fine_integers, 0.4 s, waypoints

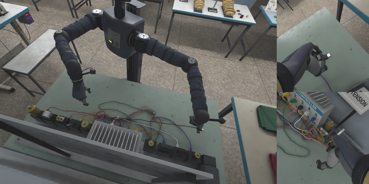R 529 182 143, -24 -1 -97, 75 63 -19, 43, tips 16 7 118, 15 87 120, 6 43 74, -10 41 66, -22 40 59. L 196 814 54, 25 37 -90, 87 33 37, 5, tips 18 -33 106, 18 -60 108, 7 -46 62, -10 -43 55, -22 -42 50. Base. Camera 684 677 862, -46 -34 -82, -65 76 5
52906,18177,14269,-12510,-26432,1585,4304,1554,688,11809,1547,8657,11968,604,4326,7432,-1006,4054,6584,-2169,3957,5939,19645,81426,5355,16748,25560,7185,531,1791,-3280,10595,1833,-6048,10771,664,-4575,6202,-983,-4336,5528,-2206,-4246,5018,0,0,0

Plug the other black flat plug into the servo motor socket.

52717,22059,12505,-12216,-26738,1425,4282,1552,680,11807,1551,8653,11973,593,4355,7389,-1005,4054,6594,-2159,3958,5945,19630,81458,5327,16746,25554,7174,0,1781,-3770,10307,1964,-5319,10367,667,-4578,6194,-993,-4356,5508,-2172,-4247,5012,-4,5,2
